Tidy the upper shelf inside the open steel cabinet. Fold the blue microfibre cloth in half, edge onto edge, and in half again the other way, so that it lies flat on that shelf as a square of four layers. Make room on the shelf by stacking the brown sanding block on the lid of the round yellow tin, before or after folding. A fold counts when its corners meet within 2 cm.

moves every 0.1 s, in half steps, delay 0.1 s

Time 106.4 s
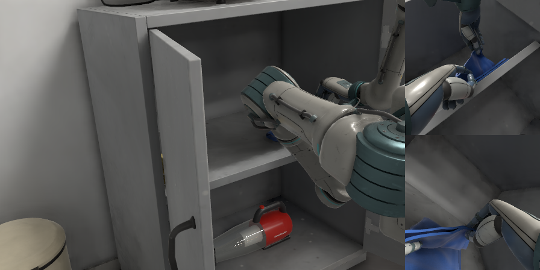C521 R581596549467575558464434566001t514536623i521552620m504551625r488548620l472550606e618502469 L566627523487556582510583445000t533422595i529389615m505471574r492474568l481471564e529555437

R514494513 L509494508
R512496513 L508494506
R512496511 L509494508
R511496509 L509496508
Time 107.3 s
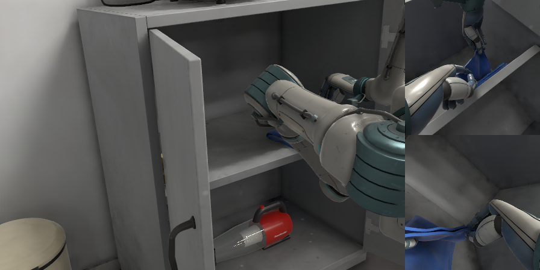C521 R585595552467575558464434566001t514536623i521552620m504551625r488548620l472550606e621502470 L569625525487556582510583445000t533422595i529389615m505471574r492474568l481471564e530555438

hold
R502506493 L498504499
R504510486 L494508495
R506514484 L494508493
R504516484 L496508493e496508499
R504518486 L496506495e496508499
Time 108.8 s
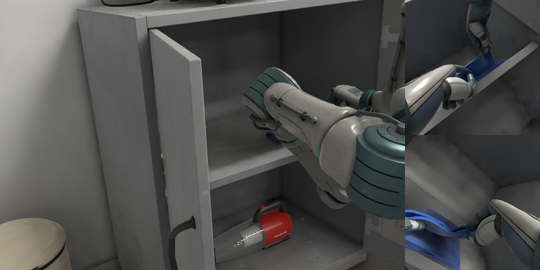C521 R588602546467575558464434566001t514536623i521552620m504551625r488548620l472550606e619505473 L567628523487556582510583445000t533422595i529389615m505471574r492474568l481471564e529556437

R504510499 L505500482e486510496
R506512498 L507502479e484510494
R505512496 L508500479e491504496
R505514496 L509496473498500501500e495496497
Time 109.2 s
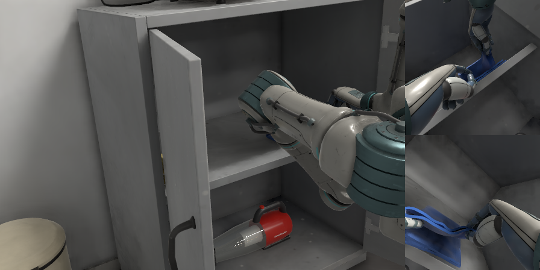C521 R588604546467575558464434565001t514536623i521552620m504551625r488548620l472550606e618506475 L568628520487556582510583445000t533422595i529389615m505471574r492474568l481471564e527557436

R503512497 L511490468496500499500e493486496
R504510499 L514484461491500498500e488478493
R504510499 L515478458489500499500e487468491
R505512496 L514480461489500499500
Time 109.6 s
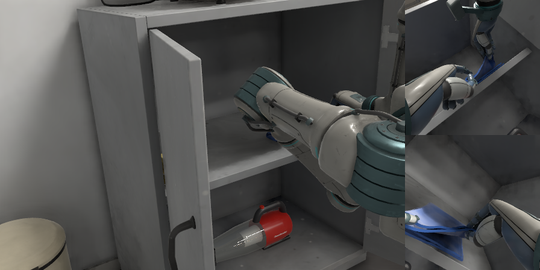C521 R590607546467575558464434565001t514536623i521552620m504551625r488548620l472550606e617508477 L571626512487560579510580441000t533422595i529389615m505471574r492474568l481471564e524552435

R503510497 L511482466491500498500
R502506499 L507488479
hold
hold
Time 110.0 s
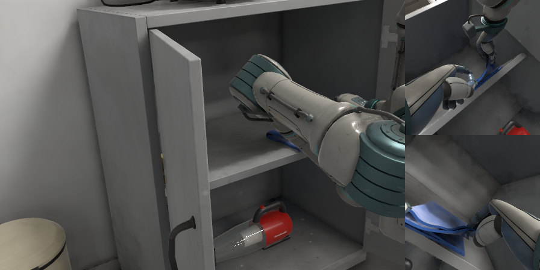C521 R590608545467575558464434565001t514536623i521552620m504551625r488548620l472550606e617509478 L573623506488564576511577437000t533422595i529389615m505471574r492474568l481471564e523549434

hold
R502504499
R503512497
R505514496
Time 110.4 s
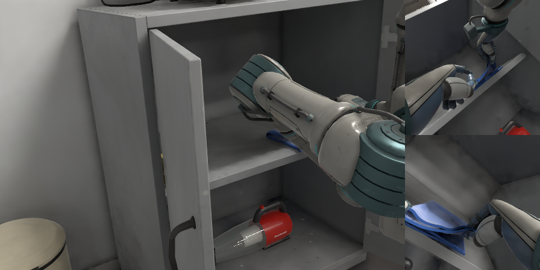C521 R590609545467575558464434565001t514536623i521552620m504551625r488548620l472550606e617509478 L573623506488564576511577437000t533422595i529389615m505471574r492474568l481471564e523549434

R505514496
R505514496
R503512497
hold
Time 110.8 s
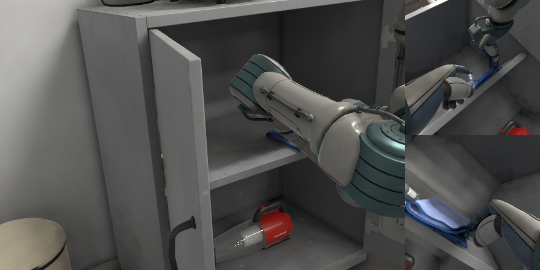C521 R592613544467575558464434565001t514536623i521552620m504551625r488548620l472550606e616512481 L573623506488564576511577437000t533422595i529389615m505471574r492474568l481471564e523549434

hold
hold
Rt502517493i500494498m501493496r500502500l500502501
Rt501508496i500502500m500502498r500505500l499506502
Rt501497498i500510502m500511499r500515500l501511502
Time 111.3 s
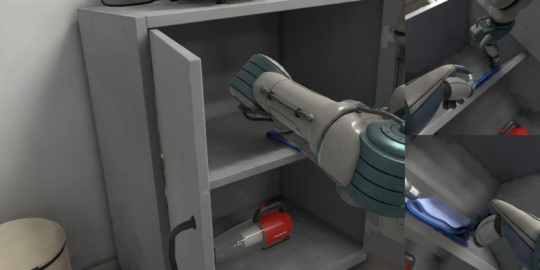C521 R592613544467575558464434565001t515537623i521553621m504552625r488549620l472551606e616512481 L573623506488564576511577437000t533422595i529389615m505471574r492474568l481471564e523549434

Rt500492499i500513502m500513499r500519501l500513501
Rt500490500i500511502m500513499r500512500l499512501
Rt500494501i500505501m500506499r500505499l500507500
Rm500501499l501503500
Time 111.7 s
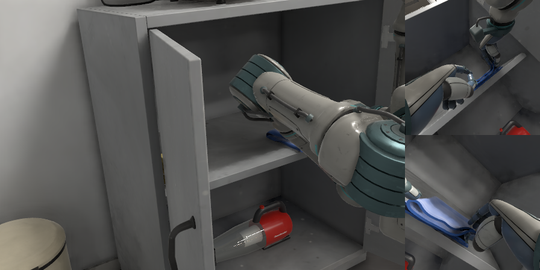C521 R592613544467575558464434565022t515529622i521566623m504567623r488566620l471566608e616512481 L573623506488564576511577437000t533422595i529389615m505471574r492474568l481471564e523549434

Rm500499500l501502500
Rt500501500
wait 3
R503500497
R508500491
R511500487
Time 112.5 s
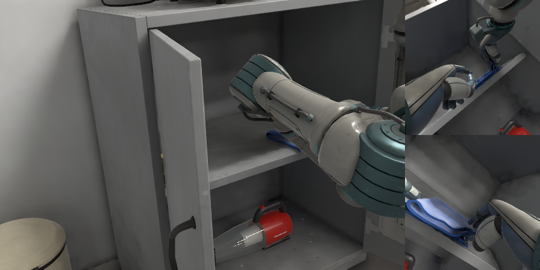C521 R592613544467575558464434565022t515529622i521567623m504566623r487566619l472569608e616512481 L573623506488564576511577437000t533422595i529389615m505471574r492474568l481471564e523549434

R512500484
R512500484
R512498484
R512496484
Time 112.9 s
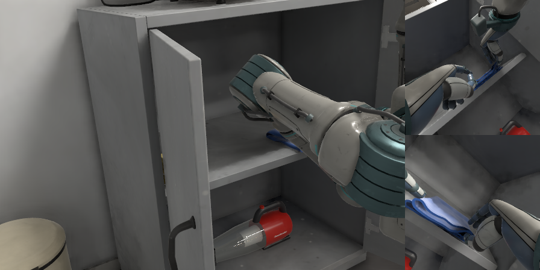C521 R594613541467575558464434565022t515529622i521567623m504566623r487566619l472569608e616511480 L573623506488564576511577437000t533422595i529389615m505471574r492474568l481471564e523549434

R511492487497500497500
R507480490490500495500
R503462495485500492500
R496448501482500488500
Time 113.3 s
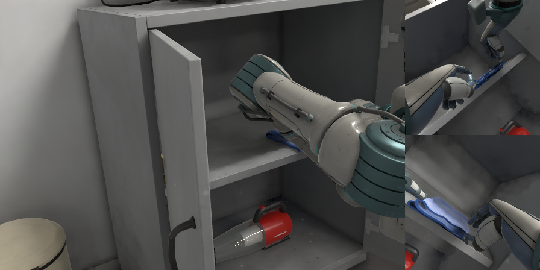C521 R597609537469578554462438569022t515529622i521566623m504566623r487566619l472569608e619504473 L573623506488564576511577437000t533422595i529389615m505471574r492474568l481471564e523549434

R488442508480500489500
R486442510483500490500
R488454510485500492500
R491470507490500495500
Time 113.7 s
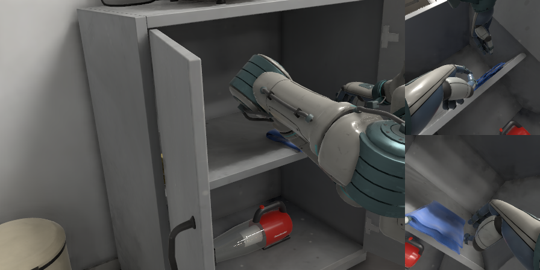C521 R595598539475587544458450576022t515529622i521566623m504566623r487566619l472569608e625494459 L573623506488564576511577437000t533422595i529389615m505471574r492474568l481471564e523549434

hold
R500498500499500498500
hold
hold
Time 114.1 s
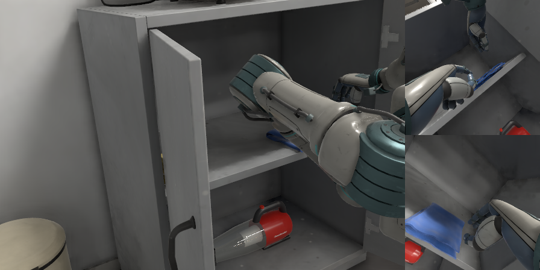C521 R594595539477588541457453578022t515529622i521566623m504566623r487566619l472569608e626493456 L573623506488564576511577437000t533422595i529389615m505471574r492474568l481471564e523549434

Lt499502502i499501501
Lt498516515i497502502m500496514r499500507l501500501
Lt494540527i495504503m500477537r498491530l499497515
Lt488569526i494506503m499449546r495458551l495477536
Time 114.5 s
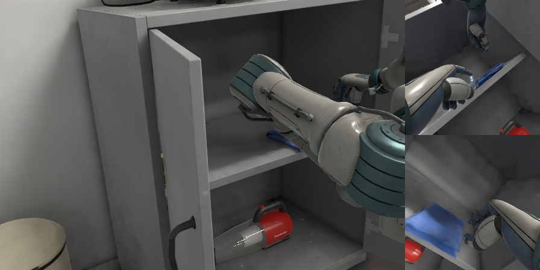C521 R594595539477588541457453577022t515529622i521566623m504566623r487566619l472569608e626493456 L573623506488564576511577437000t531438610i526391617m505465591r491473579l481471568e523549434

Lt487564514i495505502m499433532r496432543l491444537
Lt488550501m499454513r498434520l492433517
Lm499474500r500464502l496450498
Lm500488498r500484497
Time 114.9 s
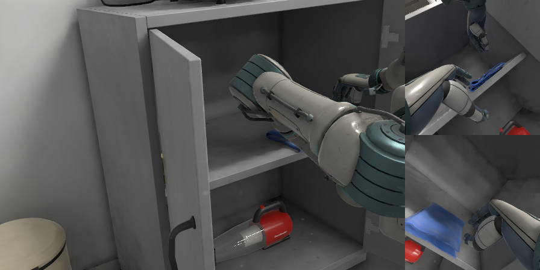C521 R594595539477588541457453577022t515529622i521566623m504566623r487566619l472569608e626493456 L573623506488564576511577437091t517506623i521396619m504402624r488402622l471406602e523549434

Lm500492499r500492498l500493496
R500506500502500501500t500489500i500511500m500511500r500512500l501509499 L499498504t499490499i500511503m500512500r500506498l501508504
R502518499506500505500t500488500m500512500 L498490513502504501500m500513500l501508504
R504530501510500505500i500509500l500509499 L496484522502508501500t500489500i500510503m500511500r500509499l501509504
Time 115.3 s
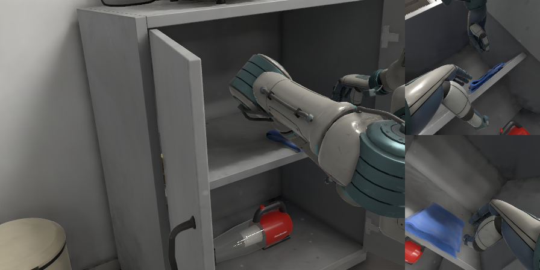C521 R594596539477588542458452577033t515524622i521572623m504572623r487573619l473573608e625494457 L573622506488564576510577437086t515504622i521402621m504403623r488401621l472404601e523549434

R507536502512500507500 L497482526504508501500t500488500i500508502m500511500r500509499l500510504
R506538500513500509500 L498482528504508499500t500489500i500511501m500512500r500511500l500510503
R506538500513500509500l500501500 L498482528504510499500t500491500i500511501m500511500r500512500l500509503
R506538500514500506500 L498480528504510501500t500493500i500504500m500505500r500505500l500503501
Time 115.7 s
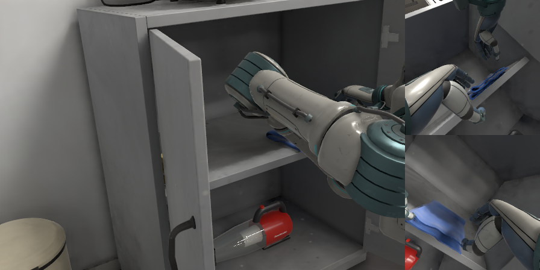C521 R595605540471581550461442571045t515517622i521578623m504578623r487578619l472580607e620501470 L572618513493561579506579439055t515489622i521417623m504420623r488416620l472417606e521547432

R507538502514500506500 L497480526504508501500t500495500i500503500m500502500r500505500l500502500
R505536503510500507500 L497484526504508501500t500496500m500501500l500501500
R502530501508500506500 L496490524t499500500i500503500
R501526502506500505500 L496496524502504499500t500499500
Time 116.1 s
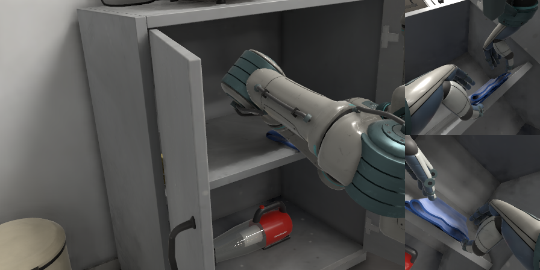C521 R596612540468575557463434566046t515517622i521578623m504578623r487578619l472580607e616510480 L571614519497559581502581441048t515484622i521420623m504422623r488421620l472419606e520546431

R499524504502500501500 L498502523t500501500i500499500m500501500
R500522506 L498506521t501492499i500503500m500503500
R498516507 L499506519t500498500i500500499m500501500
R496510507 L498504515t500491498i500504499m500502499
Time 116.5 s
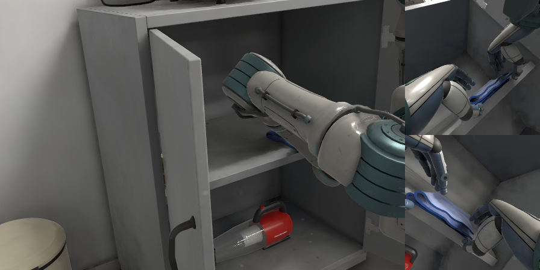C521 R596616541467575558464433565046t515517622i521578623m504578623r487578619l472580607e615514483 L571615523498559581502581441043t515480622i521422623m504424623r488421620l472419606e520548432

R494506508 L498502513t499503500i501500500m500498500l501502501
R494502508 L499500513i500500501
R495500510 L499500513l501500500
R495500510 L497500511l500499500
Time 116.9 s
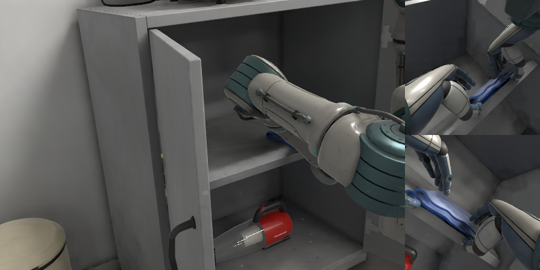C521 R595617543467575558464433565046t515517622i521578623m504578623r487578619l472580607e615516484 L571615526498559581502581441045t515482622i521422623m504422623r488421620l473421607e521549433

R493500510 L497500511
R494498508 L498496509
R499494504 L499492504e495502497
R501492502 L500490500
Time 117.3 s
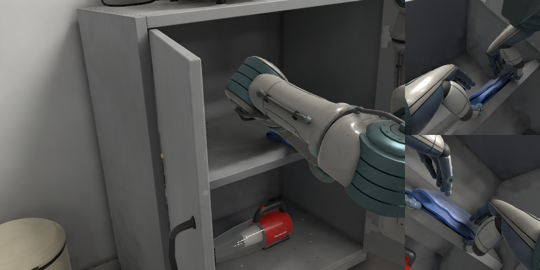C521 R594617545467575558464434565046t515517622i521578623m504578623r487578619l472580607e615516484 L570615528498559581502581441045t514482622i521422623m504422623r488421620l473420607e521549433

R500492500 L500490500
R500492500 L500488500
R499490502 L499488502
R497490503 L497490503
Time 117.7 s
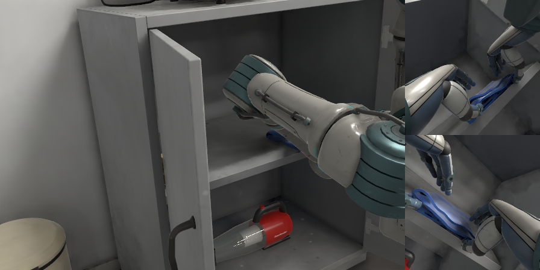C521 R594615545467575558464434565046t515517622i521578623m504578623r487578619l472580607e615515483 L570613528498559581502581441045t514482622i521422623m504422623r488421620l473420607e520548432

R497492505 L497490505
R497492505 L498492507
R498492507 L496492509
R497496505
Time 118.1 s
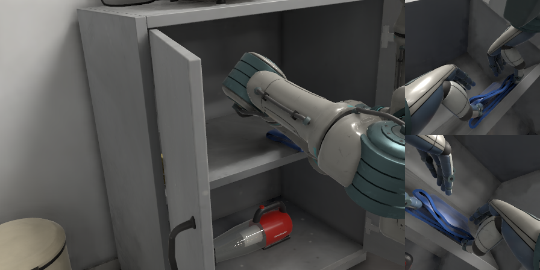C521 R593613546467575558464433565046t515517622i521578623m504578623r487578619l472580607e616513482 L570611530498559581502581441045t514482622i521422623m504422623r488421620l473420607e520547432

L499498502
hold
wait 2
R504498501
R509498504
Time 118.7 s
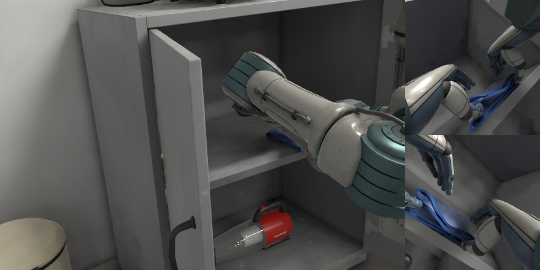C521 R593613547467575558464434565046t515517622i521578623m504578623r487578619l472580607e616513482 L569610530498559581502581441045t514482622i521422623m504422623r488421620l473420607e520547432

R510498505
R510496505
R506492505
R501490504
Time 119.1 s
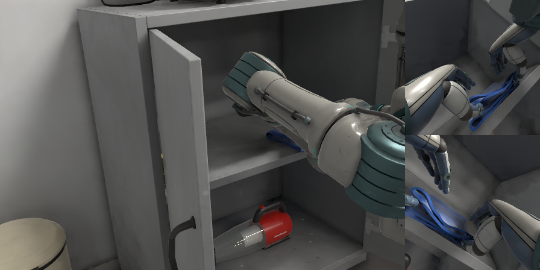C521 R595612548467575558464434565046t515517622i521578623m504578623r487578619l472580607e617513482 L569610530498559581502581441045t514482622i521422623m504422623r488421620l473420607e520547432

hold
hold
hold
R493498498
R486496496
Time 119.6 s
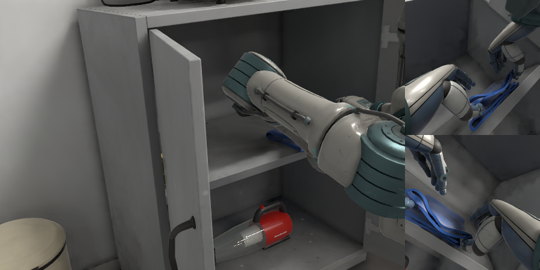C521 R595611548467575558464433565046t515517622i521578623m504578623r487578619l472580607e618512481 L569610530498559581502581441045t514482622i521422623m504422623r488421620l473420607e520547432

R484496494
R482498495
R480500495
R482502497e498500501
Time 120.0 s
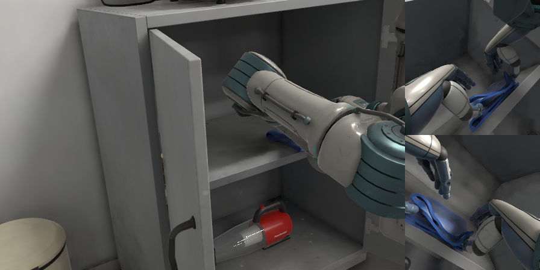C521 R592611547467575558464434565046t515517622i521578623m504578623r487578619l472580607e616511480 L569610530498559581502581441045t514482622i521422623m504422623r488421620l473420607e520547432

R492502502e504502505
R503500510
R510500514
R513500515
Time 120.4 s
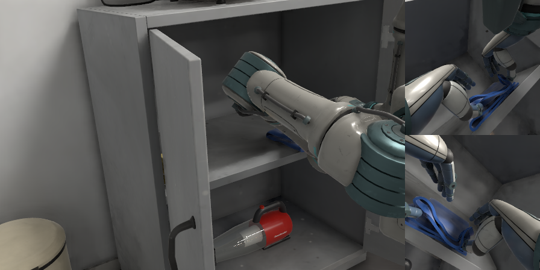C521 R590611548467575558464433565046t515517622i521578623m504578623r487578619l472580607e616511480 L569610530498559581502581441045t514482622i521422623m504422623r488421620l473420607e520547432

R509500510
hold
hold
hold
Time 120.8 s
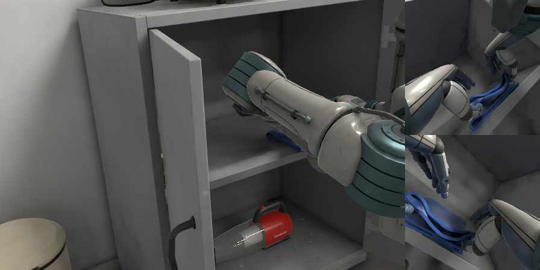C521 R592611550467575558464434565046t515517622i521578623m504578623r487578619l472580607e618511481 L569610530498559581502581441045t514482622i521422623m504422623r488421620l473420607e520547432

hold
R501502498t500505500i500491500m500495500r500495500l500495501
R503504497
R503504495t500505500i500489500m500495500r500495500l500495501
R503506495t500505500i500491499m500495500r500495500l500495500
R503506495t500504500i500492499m500495500r500495500l500496500
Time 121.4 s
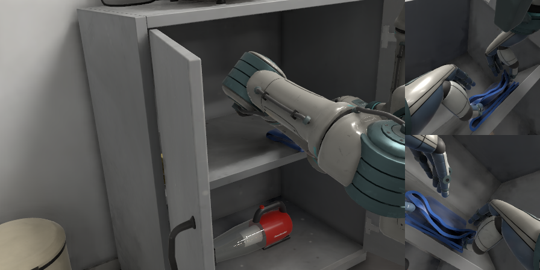C521 R592611549467575558464433565034t515521622i521569623m504573623r487573619l472575608e617512481 L569610530498559581502581441045t514482622i521422623m504422623r488421620l473420607e520547432

R503504497t500505500i500494499m500495500r500495500l500496500
R503504497t500505500m500495500r500495500l500494500
R503504495t500505500i500498500m500495500r500496500l500494500
R503504495t500506500m500495500r500495500l500495500
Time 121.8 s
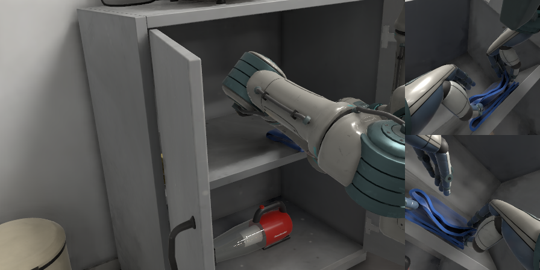C521 R593612548467575558464433565022t515527622i521560622m504567623r487567619l472569608e617513482 L569610530498559581502581441045t514482622i521422623m504422623r488421620l473420607e520547432

R503504495t500506500i500498500m500495500r500495500l500495500
R503506495t500506500i500496499m500495500r500495500l500495500
R503506495t500505500i500495499m500495500r500495500l500495500
R503504495t500505500i500496499m500495500r500495500l500495500
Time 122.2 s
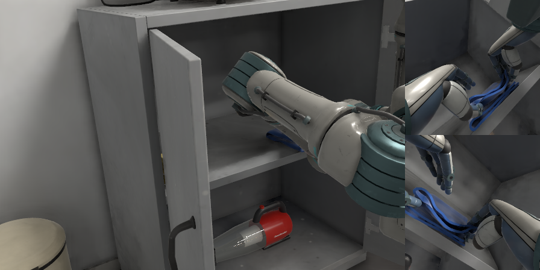C521 R593614547467575558464433565009t515534622i521557622m504560623r487560619l472561608e617513483 L569610530498559581502581441045t514482622i521422623m504422623r488421620l473420607e520547432

R503504495t500506499i500496499m500495500r500495500l500495499
R503506497t500506499i500495499m500495500r500495500l500495499
R503506497t499507499m500494499r500495500
R501502498t499502499i499495498m500494499r500495500l501500500
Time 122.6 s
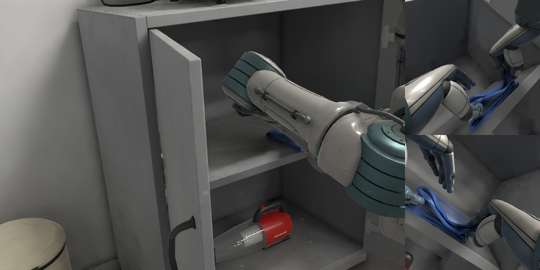C521 R594614546467575558464434565003t516537623i522555621m504555623r487555619l472555607e616514483 L569610530498559581502581441045t514482622i521422623m504422623r488421620l473420607e520547432

Ri499499500m500494500r500495500
Rt500506498i499498499m500498499r500496500l500496499
Rt501513496i500495499m500498498
Rt502519493i500492497m501497497
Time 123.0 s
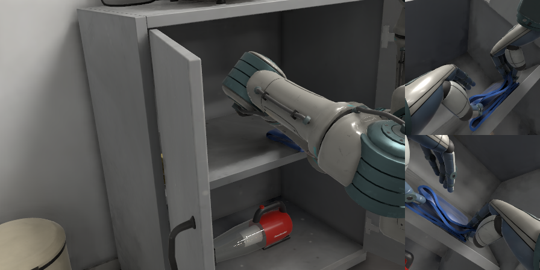C521 R594615546467575558464434565002t515536623i521555621m504552624r487548619l472553606e616514483 L569610530498559581502581441045t514482622i521422623m504422623r488421620l473420607e520547432

Rt502520492i499491497m501495497
hold
R500498500
R497486503498500499500 L502500501
R491472507495500497500 L507500504
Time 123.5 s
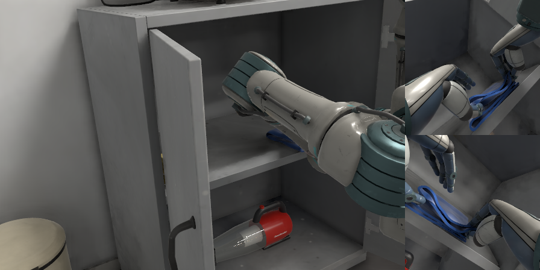C521 R594615546467575558464433565001t515538623i521555621m504553623r487548619l472550606e616514483 L569610530498559581502581441045t514482622i521422623m504422623r488421620l473420607e520547432

R490464507493500496500 L510498505
R488464508493500496500 L512498507
R486464510492500494500 L517500508
R484466511490500495500 L519500509
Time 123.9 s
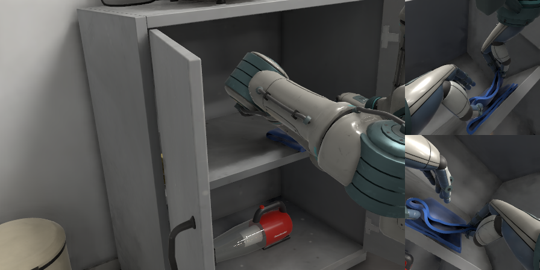C521 R592607547470579554462438569001t515538623i521555621m504553623r487548619l472550606e620505475 L572610531498559581502581441045t514482622i521422623m504422623r488421620l473420607e522548433

R482464511490500495500i500491497 L519500509
R484466511490500495500 L519500509
R486468510493500496500 L517500510
R488472508493500496500 L515500508
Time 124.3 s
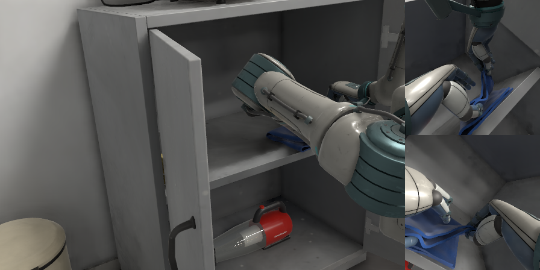C521 R588600550473583548460445573001t515538623i521554621m504553623r487548619l472550606e622500468 L576610534498559581502581441045t514482622i521422623m504422623r488421620l473420607e526549435

R491484505 L510500505
Ri499491497 Lt501496500i500495500m500501500r500503500l500502500
Lt501490499i500498500m500503500
Lt501485497i500502500m500505499
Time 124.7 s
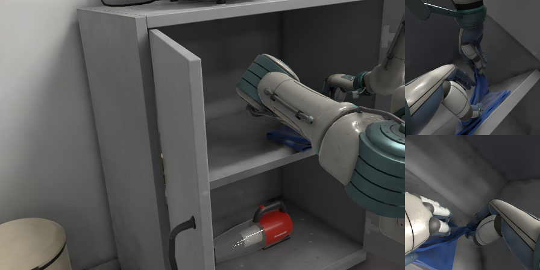C521 R587597550474585546459447575001t515538623i522554621m504553623r487548619l472550606e623499466 L578610535498559581502581441045t515482622i521421624m504422623r488422620l473420607e527549435

Lr500502500l500501501
Lt500496499m500503499r500503500l500503501
Lt500502501i500500499r500503500
Lt500500501i500503499m500505500r500506500l500507501
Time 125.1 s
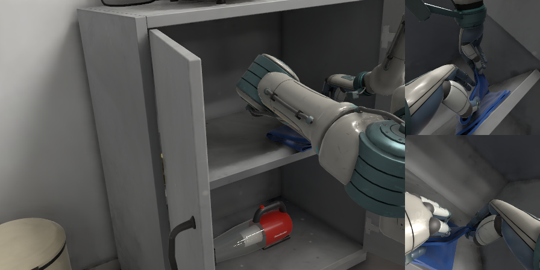C521 R587597550474585546459447574001t515538623i521554621m504553623r487548619l472550606e623499466 L578610534498559581502581441029t516469619i521423623m504427622r488426620l473424607e527549435

L499500502t500501501i500502499
L495500512t500501501i500501500m500502501r500504500
L490500517t500503501
L487500518e496508499
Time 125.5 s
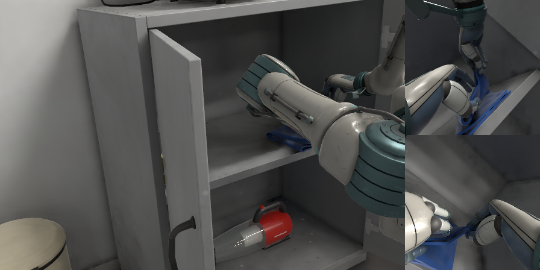C521 R587597550474585546459447574001t515538623i521554621m504553623r487548619l472550606e623499466 L577610535498559581502581441027t515470621i521425623m504431622r488431620l472430608e527549435

L485498513r500501500l500501500e491506496
L484494503e488500495
L486492494
L487488491
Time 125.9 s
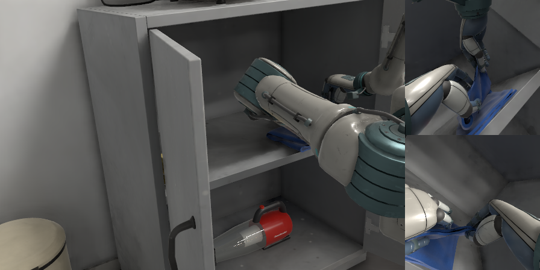C521 R587597550474585546459447574001t515538623i521554621m504553623r487548619l472550606e623499466 L574610538498559581502581441030t515472621i521424623m504431623r488432620l472431608e525550435

L488486493t500506501i500502500m500496500r500494500l500495500
L490484495t500511501i500498500m500491500r500489500l500489499
L494486493
hold
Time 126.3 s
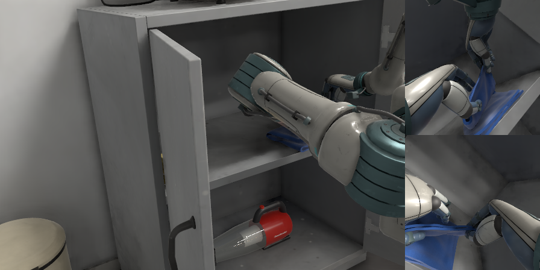C521 R587597550474585546459447574001t515538623i521554621m504553623r487548619l472550606e623499466 L572607536498559581502581441036t515477622i521425623m504426623r488427620l472426608e523548433

hold
hold
hold
L500502500t500493500i500505500m500505500r500505500l500505501
L499504498
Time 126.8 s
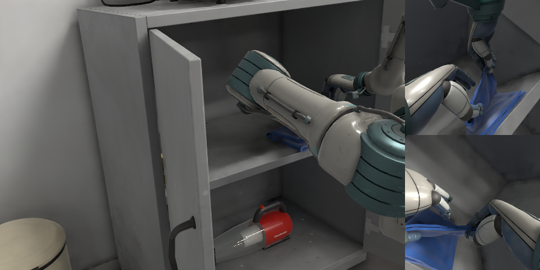C521 R587597550474585546459447574001t515538623i521554621m504553623r487548619l472550606e623498466 L571606536498559581502581441045t515483622i521423623m504422623r488422620l472420607e522547433

L499506496m500505500r500505500l500505501
L499506496t499495500i500504500m500505500r500506500l500505500
L501504496t499496500i500504500m500505500r500506500l500505500
L501504496t500496500i500504500m500505500r500506500l500505500
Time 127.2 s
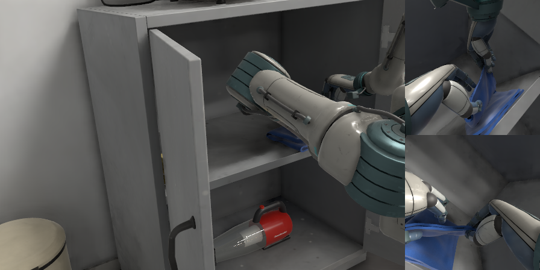C521 R587597550474585546459447574001t515538623i521554621m504553623r487548619l472550606e623498466 L571607535498559581502581441031t515475622i521429623m504429623r488429620l472428608e522547433

L501504496t500495500i500504500m500505500r500506500l500506500
L501504496t500495500i500504500m500505500r500506500l500506500
L499504498t500495500i500504500m500505500r500506500l500506500
L499506498t500495500i500504500m500505500r500506500l500505500
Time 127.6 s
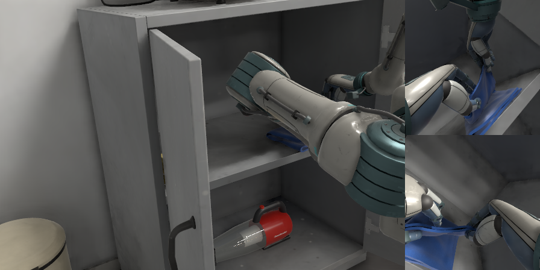C521 R587597550474585546459447574001t515538623i521554621m504553623r487548619l472550606e623498466 L571608534498559581502581441020t515469622i521434623m504435623r488437620l472435608e522547433

L501506496t500495500i500504500m500505500r500506500l500504500
L501506496t500495499i500505499m500505500r500506500l501505500
L499504496t500495499i500505499m500505500r500506500l501505500
L499504496t500495500m500505500r500506500l500505499
